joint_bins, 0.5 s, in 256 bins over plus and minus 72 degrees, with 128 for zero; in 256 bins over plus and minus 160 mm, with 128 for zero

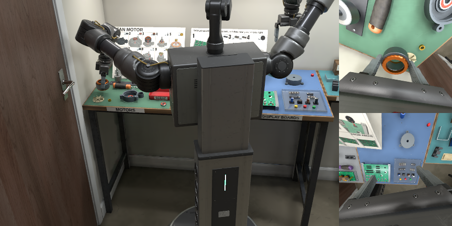R joints -18 140 19 106 -67 43 132, 441 -453 283, 0 0 -100, 0 -100 0, 110. L joints 114 42 -132 81 -75 11 -146, 565 494 71, 0 21 -98, -100 0 0, 72. Torso joints 656. Base. Camera -1297 297 962, 86 -7 -51, -11 -99 -4

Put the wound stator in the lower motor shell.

128 128 128 128 128 128 128 255 138 130 131 172 124 124 168 138 127 128 128 128
